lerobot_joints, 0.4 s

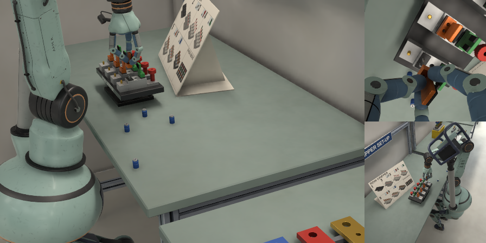R joints -36 -26 126 -8 69 37, 209 131 156, 3 1 -100, 100 1 3, 11, tips 0 -7 141, 16 3 145, -17 4 145. Torso joints 154. Base. Camera -256 -1453 724, 33 84 -43, 92 -39 -6
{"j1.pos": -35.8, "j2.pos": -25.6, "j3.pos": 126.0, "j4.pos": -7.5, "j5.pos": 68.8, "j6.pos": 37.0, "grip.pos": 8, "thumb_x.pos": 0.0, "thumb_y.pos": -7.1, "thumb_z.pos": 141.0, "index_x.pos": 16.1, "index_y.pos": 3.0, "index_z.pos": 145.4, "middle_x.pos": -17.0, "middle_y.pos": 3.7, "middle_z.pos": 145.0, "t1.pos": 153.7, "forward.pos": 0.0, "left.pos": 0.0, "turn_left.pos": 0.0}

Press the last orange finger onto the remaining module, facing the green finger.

{"j1.pos": -35.3, "j2.pos": -25.1, "j3.pos": 128.7, "j4.pos": -7.4, "j5.pos": 65.4, "j6.pos": 36.5, "grip.pos": 0, "thumb_x.pos": 0.0, "thumb_y.pos": -6.6, "thumb_z.pos": 140.6, "index_x.pos": -1.9, "index_y.pos": 2.0, "index_z.pos": 137.4, "middle_x.pos": -0.5, "middle_y.pos": 0.5, "middle_z.pos": 137.3, "t1.pos": 153.7, "forward.pos": 0.0, "left.pos": 0.0, "turn_left.pos": 0.0}
